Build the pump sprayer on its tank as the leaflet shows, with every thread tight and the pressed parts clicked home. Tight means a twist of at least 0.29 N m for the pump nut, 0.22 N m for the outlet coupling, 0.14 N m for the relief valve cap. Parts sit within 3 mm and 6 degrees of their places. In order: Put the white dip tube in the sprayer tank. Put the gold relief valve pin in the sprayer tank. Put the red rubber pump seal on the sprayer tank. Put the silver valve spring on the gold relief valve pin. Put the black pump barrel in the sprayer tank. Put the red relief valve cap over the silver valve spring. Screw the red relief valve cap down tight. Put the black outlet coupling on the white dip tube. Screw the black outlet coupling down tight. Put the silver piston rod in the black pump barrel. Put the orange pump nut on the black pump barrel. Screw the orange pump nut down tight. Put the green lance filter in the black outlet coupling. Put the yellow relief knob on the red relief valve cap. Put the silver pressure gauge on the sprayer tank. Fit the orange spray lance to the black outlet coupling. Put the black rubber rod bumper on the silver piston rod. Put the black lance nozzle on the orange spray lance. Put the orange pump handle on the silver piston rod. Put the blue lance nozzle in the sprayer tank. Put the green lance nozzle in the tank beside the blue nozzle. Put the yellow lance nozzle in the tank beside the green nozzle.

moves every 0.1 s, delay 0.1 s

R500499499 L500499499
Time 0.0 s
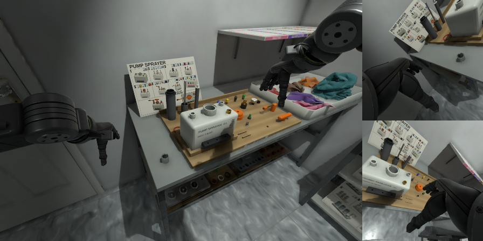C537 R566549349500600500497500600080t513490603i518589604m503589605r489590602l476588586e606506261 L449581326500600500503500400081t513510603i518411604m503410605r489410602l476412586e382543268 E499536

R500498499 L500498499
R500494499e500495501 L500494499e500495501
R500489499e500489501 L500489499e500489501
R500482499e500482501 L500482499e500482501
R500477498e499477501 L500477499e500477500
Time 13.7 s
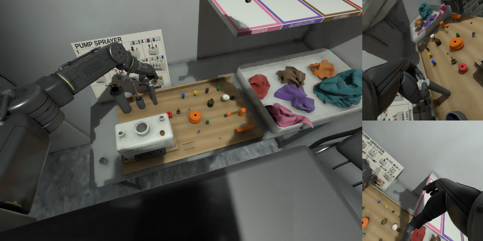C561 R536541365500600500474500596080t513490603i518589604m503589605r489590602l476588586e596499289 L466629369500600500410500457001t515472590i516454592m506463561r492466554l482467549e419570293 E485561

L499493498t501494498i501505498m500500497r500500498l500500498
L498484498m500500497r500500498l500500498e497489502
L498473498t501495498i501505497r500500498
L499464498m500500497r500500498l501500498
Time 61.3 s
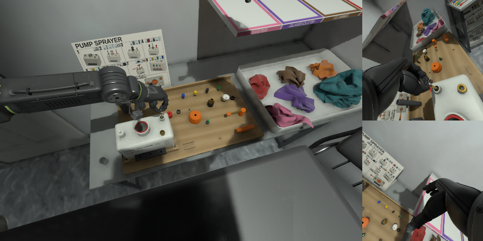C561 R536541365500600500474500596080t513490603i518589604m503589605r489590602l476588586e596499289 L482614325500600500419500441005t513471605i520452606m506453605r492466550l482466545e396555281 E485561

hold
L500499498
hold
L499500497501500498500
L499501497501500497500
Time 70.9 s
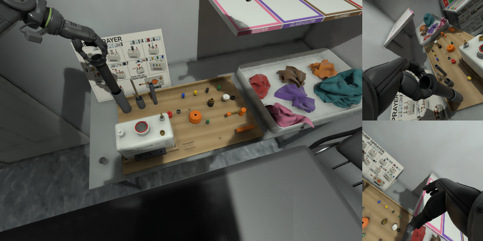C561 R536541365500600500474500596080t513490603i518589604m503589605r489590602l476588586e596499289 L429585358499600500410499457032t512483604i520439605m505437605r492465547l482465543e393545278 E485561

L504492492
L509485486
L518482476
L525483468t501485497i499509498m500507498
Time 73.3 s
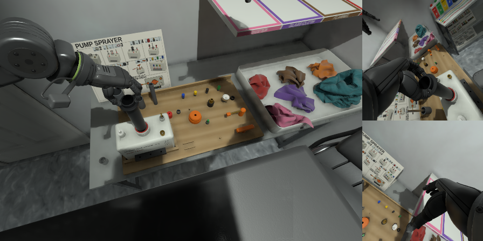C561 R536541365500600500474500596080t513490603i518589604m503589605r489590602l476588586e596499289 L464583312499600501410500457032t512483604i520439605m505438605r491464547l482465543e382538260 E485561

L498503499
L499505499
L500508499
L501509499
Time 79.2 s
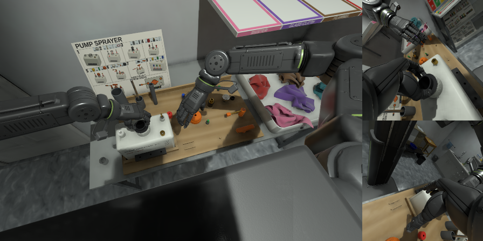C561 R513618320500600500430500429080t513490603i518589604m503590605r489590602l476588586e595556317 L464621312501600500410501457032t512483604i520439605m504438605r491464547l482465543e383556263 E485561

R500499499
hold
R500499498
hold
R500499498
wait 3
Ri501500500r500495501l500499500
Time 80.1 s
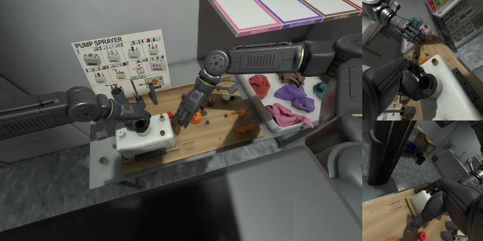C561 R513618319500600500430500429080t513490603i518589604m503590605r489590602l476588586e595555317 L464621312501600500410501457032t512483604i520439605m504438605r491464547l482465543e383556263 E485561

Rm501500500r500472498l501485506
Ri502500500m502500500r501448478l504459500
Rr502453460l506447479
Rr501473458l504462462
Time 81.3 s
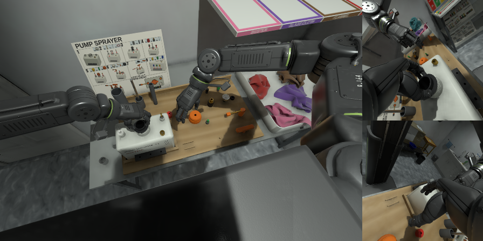C561 R505621328501600499430500429061t513501605i520574606m505577605r492533555l482533550e586558322 L463620313501600500410501457035t512485604i520437605m505436605r491464547l482465543e383555263 E485561

R456511549t500505500i500496500m500495500e443510521 L484493530t500502500i500497500m500497500
R459523543t500506500i500497500m500495500e442518516 L476506546500500501500t500507500i500494500m500494500r500501502l500501501
R466539535t500507500i500497500e447524509 L471516556m500495500r500501503l500502504
R475553525t500501500i500499500m500498500e452532503 L472519555m501497500r501503504l500501503
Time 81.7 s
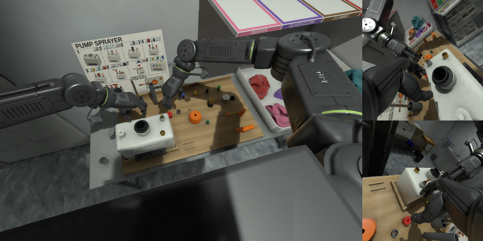C561 R491629343501600499430500428046t513510605i520568606m505569605r492533555l482533550e566563328 L457620326500600500410500457046t512490604i520432605m504431605r491465549l482466544e385556267 E485561

R485562516t500504500i500497500m500497500e460536497 L477516546t500502500r500501505l501501503
R493561509t500499500i500501500m500499500e467536493 L485510531l501500504
R498554503e474532491 L493505516r500499503
R501540500i500501500e482524492 Lr500500502l500500503
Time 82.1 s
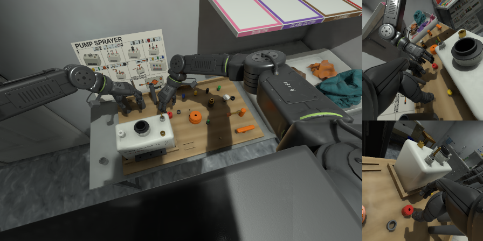C561 R487650348501600499430500429043t513512605i520567606m505567605r492533555l482533550e554575326 L450624339500600499410500457049t512492604i520431605m505430605r491466554l482467549e389560271 E485561

R501522499
R501508499 Lr500500501
hold
hold
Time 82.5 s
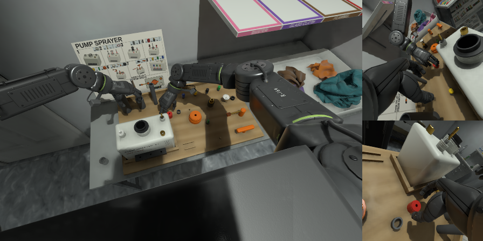C561 R487655348500600500430500429044t513511605i520568606m505568605r492533555l482533550e552579325 L450625340500600500410500457049t512492604i520431605m505430605r492466555l482467550e389560272 E485561

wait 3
L501499499
hold
hold
R500506498
R499512498 L501499499
R499516498
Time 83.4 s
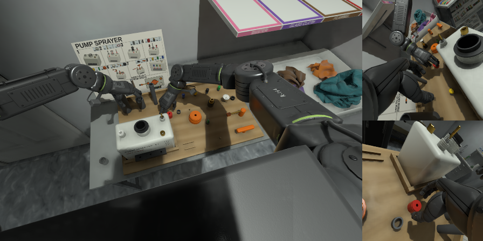C561 R487657348500600500430500429044t513511605i520568606m505568605r492533555l482533550e551580324 L450625340500600500410500457049t512492604i520431605m505430605r492466555l482467550e389560272 E485561

R499515499501500501500
R500510499
hold
hold
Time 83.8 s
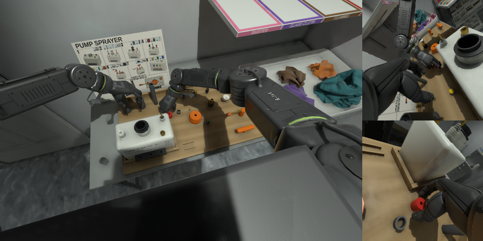C561 R486661348500600500430500429044t513511605i520568606m505568605r492533555l482533550e549583323 L450625340500600500410500457049t512492604i520431605m505430605r492466555l482467550e389560272 E485561

R501500498500500500500
hold
Rt500503500i500497500m500497500
Rt500505500i500495500m500495500
Rt500505500i500495500m500495500
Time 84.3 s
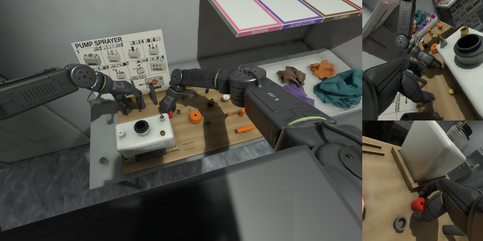C561 R486662348500600500430500429041t513512605i520566606m505566605r492533555l482533550e549583323 L450625340500600500410500457049t512492604i520431605m505430605r492466555l482467550e389560272 E485561

Rt500505500i500494500m500495500
Rt500504500i500494500m500495500
Rt500504500i500494500m500495500
Rt500504500i500494500m500495500
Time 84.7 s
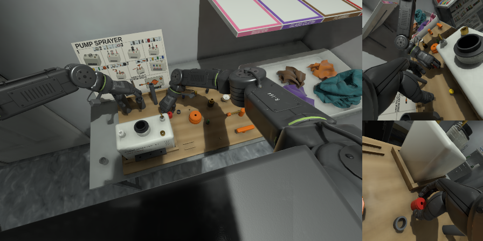C561 R486662348500600500430500429029t513518605i520559606m505560605r492533555l482533550e549583323 L450625340500600500410500457049t512492604i520431605m505430605r492466555l482467550e389560272 E485561

Rt500504500i500494500m500495500
R501498499t499500500i500499500m500497500
R501494499t500507499i500496499m500497499
R500489499t501515496i499494497m500495497r500500498l500500498
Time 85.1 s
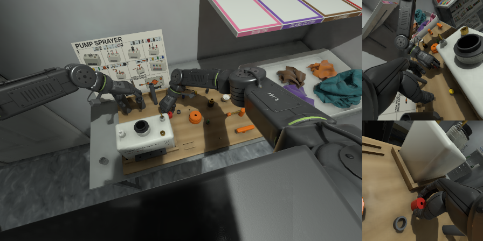C561 R486661348500600500430500429025t513518605i520556606m505556606r492533555l482533550e549582323 L450625340500600500410500457049t512492604i520431605m505430605r492466555l482467550e389560272 E485561

R500484499t502521494i499491497m500493496l501500498
R500483499t502519494r500500497
R501487499i498490497m500491497l501500498
Rt502518495r500500498
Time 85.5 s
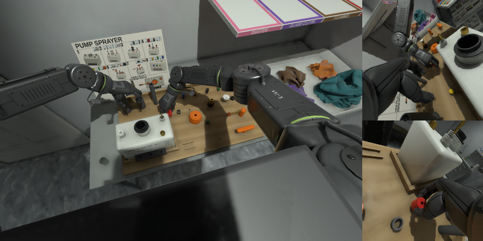C561 R486657348500600501430500429022t513521604i520555605m505557605r492533553l483533548e552580324 L450625340500600500410500457049t512492604i520431605m505430605r492466555l482467550e389560272 E485561

Ri498489497r500500498l500500498
R500499499
Rr500500498l500500498
R500497499
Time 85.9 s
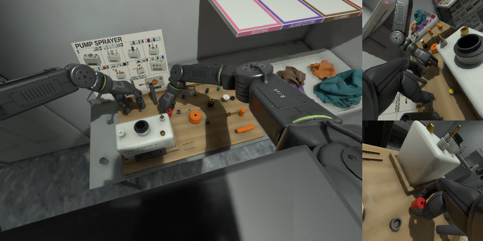C561 R486656348500600500430500429022t513521604i520555605m505556605r492533551l483533546e552580324 L450625340500600500410500457049t512492604i520431605m505430605r492466555l482467550e389560272 E485561

R501487498500499500500i499490497r500500498l500501498
R501474497500498500500e507483506
R500456494500495500500e511473509
R499444490500493500500r499501499l500501499e512468510
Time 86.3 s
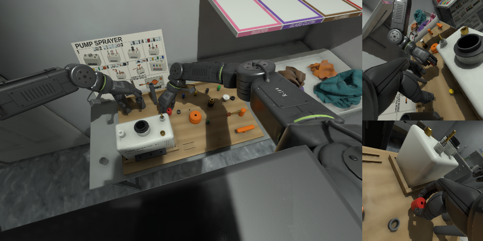C561 R486650348500600501431500428022t513520604i521555605m505556605r492533549l482534544e555574326 L450625340500600500410500457049t512492604i520431605m505430605r492466555l482467550e389560272 E485561

R498437484500490500500e511468509
R497437478499487500500e508468507
R496440472499484499500e502469506
R495444466499481499500r500501499l500501500e496463506
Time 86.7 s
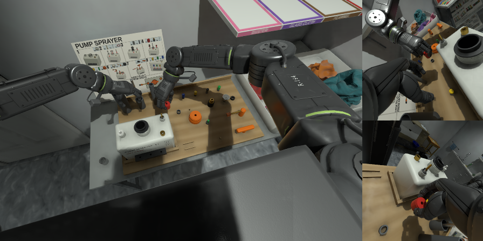C561 R485629342499600501441500420022t513521604i521555605m505556605r491534548l482534543e559563329 L450625340500600500410500457049t512492604i520431605m505430605r492466555l482467550e389560272 E485561

R494452459499477499500e490461505
R494463455499475499500e486461504
R496484462499478499500e482473502 Le501501501
R497503474499484500500e483489501
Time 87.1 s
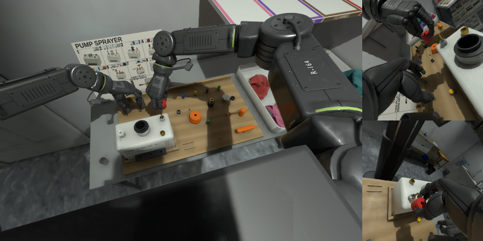C561 R483614329500600501464501407022t513521604i521555605m505556605r491535547l482535543e556550330 L450625340500600500410500457049t512492604i520431605m505430605r492466555l482467550e389560272 E485561

R499516487499491500500e487503501
R499520494
R500515498
hold
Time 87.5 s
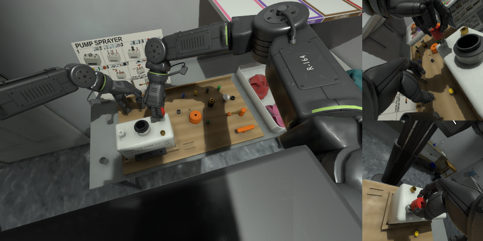C561 R482618324500600500474500403022t513521604i521555605m505556605r491535547l482535543e552551330 L450624340500600500410500457049t512492604i520431605m505430605r492466555l482467550e389560272 E485561

R501501499500500500500
hold
Rt503519495r500501499
R501500499
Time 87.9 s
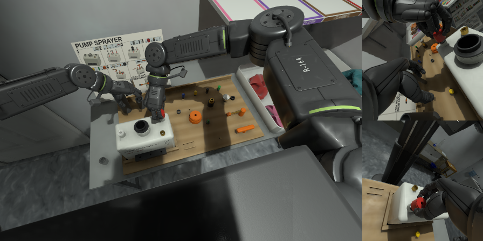C561 R482619324501600500475500403022t513521604i521555605m505556605r491535547l482535543e552551330 L450624340500600500410500457049t512492604i520431605m505430605r492466555l482467550e389560272 E485561

hold
hold
R502500499
hold
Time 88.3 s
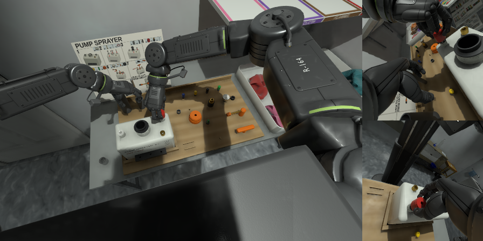C561 R482620324501600500475500403022t514521605i521555605m505556605r492536547l482535543e552551330 L450624340500600500410500457049t512492604i520431605m505430605r492466555l482467550e389560272 E485561

hold
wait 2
Re499506500
Re503514499
Re504516499
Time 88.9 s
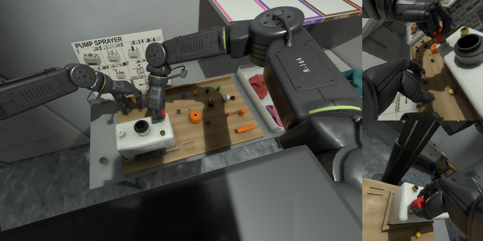C561 R482620324501600500475500403022t514521605i521555605m505556605r492536547l482535543e553553330 L450624340500600500410500457049t512492604i520431605m505430605r492466555l482467550e389560272 E485561

R501501499501500499500
R501501499501500498500
R501503498
R501506498
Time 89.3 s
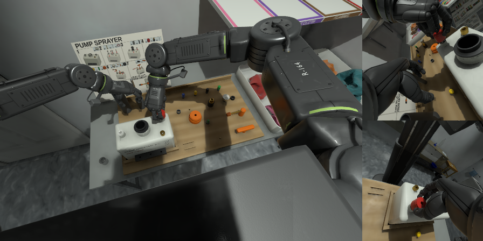C561 R482620324502600501475501403022t514521605i521555605m505556605r492536547l482535543e553555330 L450624340500600500410500457049t512492604i520431605m505430605r492466555l482467550e389560272 E485561

R501509498
R500509499500503500500
R500507499500514500500
R500503499500528500500
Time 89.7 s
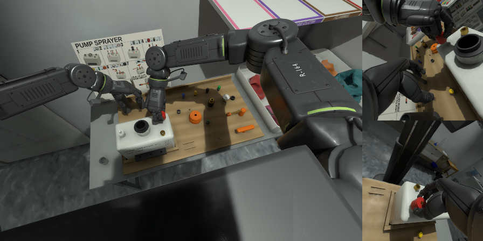C561 R482623324503600501472501404022t514520605i521555605m505556605r492536547l482535543e554557330 L450624340500600500410500457049t512492604i520431605m505430605r492466555l482467550e389560272 E485561

R501501499500546500500e535497497
R502500499500558500500
R502500500501565501500e538476495
R502500500501565501500
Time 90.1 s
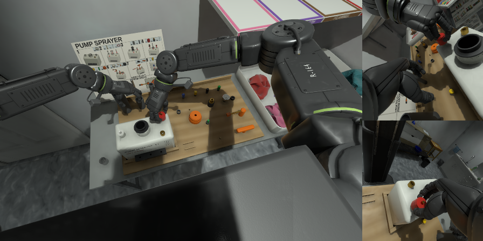C561 R482624324504600500426503433022t513521605i521554605m505556605r492536547l482535543e566554329 L450625340500600500410500457049t512492604i520431605m505430605r492466555l482467550e389560272 E485561

R502500500500558501500
R502500499499549502500e503468498
R502500498499542501500
R502501497499545501500i497489497
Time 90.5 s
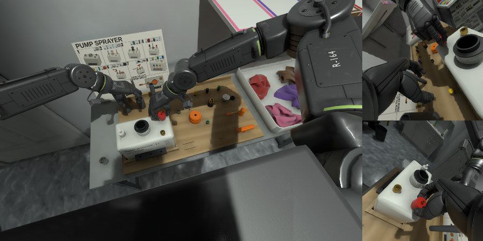C561 R482624325502600498400502495022t513521605i521555605m505556605r492536547l482535543e570543328 L450625340500600500410500457049t512492604i520431605m505430605r492466555l482467550e390560272 E485561

R502501498500555500500
R503500500501565501500e503550498
R503500500502570501500e483541502
R502500499502570501500e460517508
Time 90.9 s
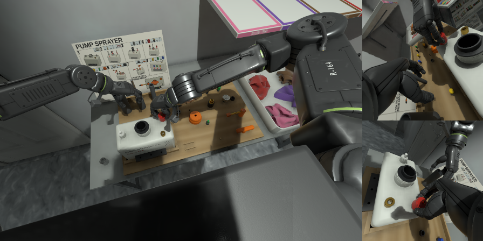C561 R483624324500600496425503566022t513522604i520556606m505557605r492536547l482535543e571557327 L450625340500600500410500457049t512492604i520431605m505430605r492466555l482467550e389560272 E485561

R501500498501569500500e433479512
R502500498501565499500e412441507
R503500499502560499500e405424496
R503499499502545498500e427441489
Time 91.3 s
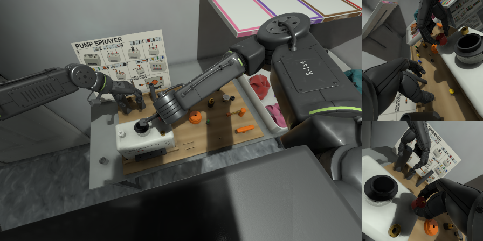C561 R482624324497600496485503599022t513522604i520556606m505557605r492536547l482535543e545543329 L450625340500600500410500457049t512492604i520431605m505430605r492466555l482467550e389560271 E485561

R503498499502526498500
R503499499
hold
R503500500500501499500
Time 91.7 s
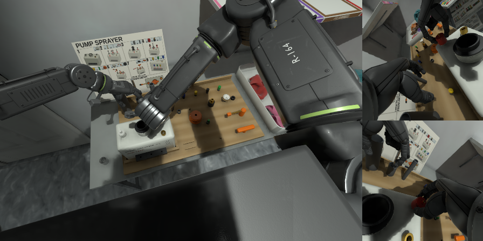C561 R483624324497600499516501599022t514522605i520556606m505557605r492536547l482535543e536536327 L450624340500600500410500457049t512492604i520431605m505430605r492466555l482467550e390560272 E485561

hold
Rt500517495m500492498
Rt500508498i499494498m500496499e498496499
Rt500499500i500501500m500499500e496493498
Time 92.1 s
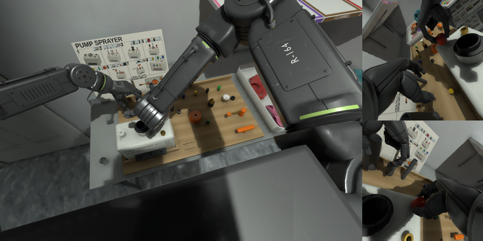C561 R483624324498600499516501599022t515522605i520556606m505556605r492536547l482535543e535536327 L450624340500600500410500457049t512492604i520431605m505430605r492466555l482467550e390560272 E485561

Rm500501500
Rt500499500i500502500m500502500
Rt500498500i500502500m500503500
Rt500497500i500503500m500503500
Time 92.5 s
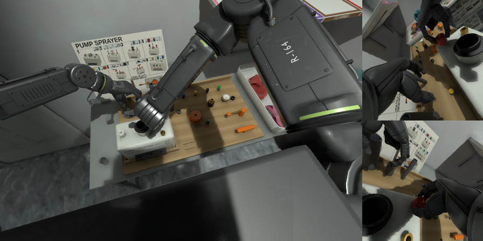C561 R483624324498600499516501599027t515519605i521559606m505559606r492536547l482535543e534534327 L450624340500600500410500457049t512492604i520431605m505430605r492466555l482467550e390560272 E485561

Rt499492500i499509500m500508500r500498502l500500502
Rt498494500i499507500m500506500r500498505l500498504
Rt498496500r500499504l501497504
Ri500500499r500500503l501498504
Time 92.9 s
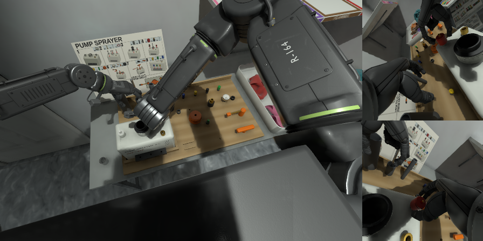C561 R483624324498600499516501599040t514513605i520566606m505565606r492534551l482534546e534534327 L450624340500600500410500457049t512492604i520431605m505430605r492466555l482467550e390560272 E485561

Rt499500500r500501503l500500502
Rr500501503l500500502
R501500499500492500500
R501500499500481500500r500500502e510492501
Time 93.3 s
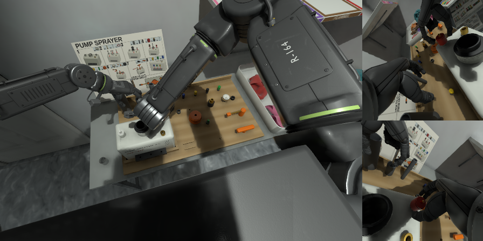C561 R483624324498600499512501599040t513513605i520566605m505566606r492535554l482533549e535534327 L450624340500600500410500457049t512492604i520431605m505430605r492466555l482467550e390560272 E485561

R500499499499464500500l500500501
R500499499499450500500e540495505
R501499499499440500500r500499501e560511507
R501499499499436500500e571524506
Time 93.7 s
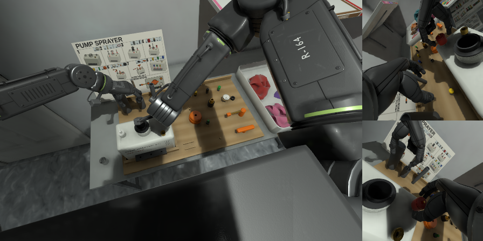C561 R483624324500600497462503593040t513513605i520566605m505566606r492534555l482533550e546533328 L450625340500600500410500457049t512492604i520431605m505430605r492466555l482467550e390560272 E485561

R502499499499434500500e567524501
R502499500500434500500e549512497
R501499500500445500500e529501497
R499498500500463501500
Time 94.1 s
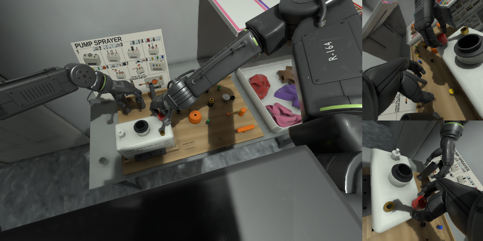C561 R483624324504600498409505540040t513513605i520566605m505566606r492534556l482533550e563537328 L450624340500600500410500457049t512492604i520431605m505430605r492466555l482467550e389560272 E485561

R498499499500478501500e501494499
R499499499500485501500
R500499499500487500500e494492499
R501499499500488500500
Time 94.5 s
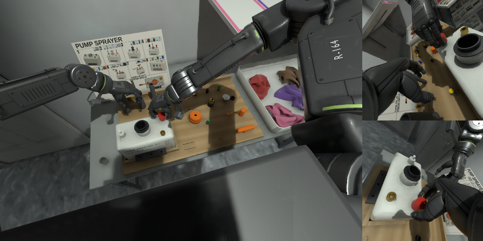C561 R482624324504600499402504517040t513513605i520566605m505566606r492534556l482533550e564535328 L450624340500600500410500457049t512492604i520431605m505430605r492466555l482467550e389560272 E485561

R501500498500488500500
R501500498500488500500
R501500498500487499500e470471495
R501499498500487499500e468470493
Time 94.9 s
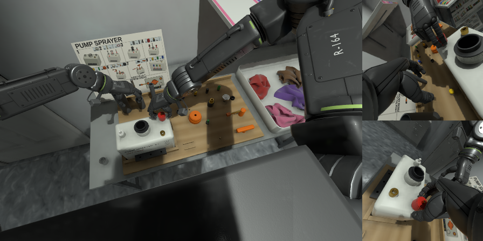C561 R483624324505600499400505500040t513513605i520566605m505566606r492534556l482533550e558528327 L450625340500600500410500457049t512492604i520431605m505430605r492466555l482467550e389560272 E485561

R499499499501485499500e491497500
R498500499501477499500
R500500498501468499500e542567510
R504500498500460499500
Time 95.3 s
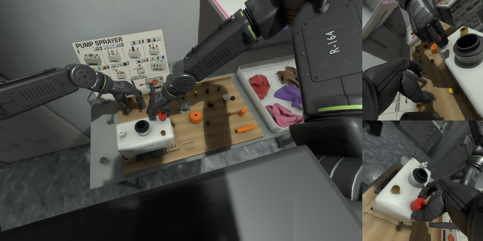C561 R482624324507600502403507477040t513513605i520566605m505566606r492534556l482533550e561535329 L450625340500600500410500457049t512492604i520431605m505430605r492466555l482467550e390560272 E485561

R504499499500451499500
R502499498501443499500e486536505
R500499497502437499500
R499499497502435499500e459512504
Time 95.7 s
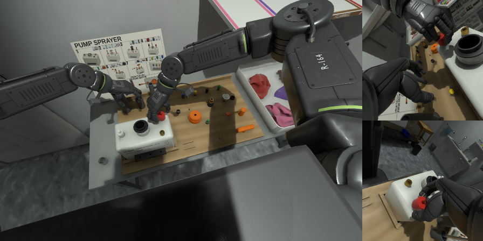C561 R483624324504600508444509418040t513513605i520566605m505566606r492534556l482533550e560550330 L450624340500600500410500457049t512492604i520431605m505430605r492466555l482467550e389560272 E485561

R500500497503434499500e454502502
R501500498503434499500e447487500 Le502499503
R502500499503434499500e447482497
R502501500503435499500e449476493
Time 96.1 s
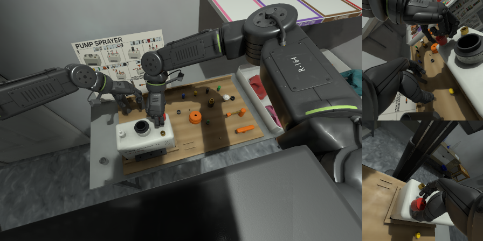C561 R483625324497599511510511401040t513513605i520566605m505566606r492534556l482533550e545548330 L450625340500600500410500457049t512492604i520431605m505430605r492466555l482467550e390559272 E485561

R502500500503440500500e452475491
R502500500503448500500e462476490
R502499501503465500500
hold
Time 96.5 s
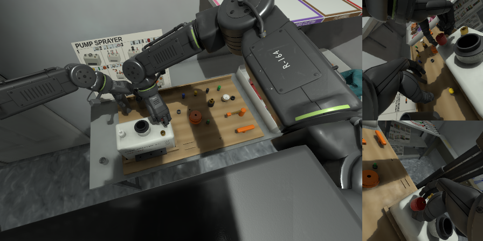C561 R483624324490599509567513427040t513513605i520566605m505566606r492534556l482533550e532540327 L450624340500600500410500457049t512492604i520431605m505430605r492466555l482467550e390559272 E485561

hold
hold
hold
Rt500503500i500497501m500497500
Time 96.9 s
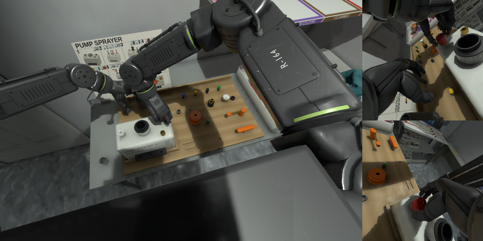C561 R483624324490599510570514430039t513513605i520565605m505565606r492534556l482533550e531540327 L450624340500600500410500457049t512492604i520431605m505430605r492466555l482467550e390559272 E485561

Rt500506500i500495501m500494500
Ri500495500
Rt499505500i500493500m500494500
Rt499505500i500493500m500494500
Rt500505500i500494500m500494500
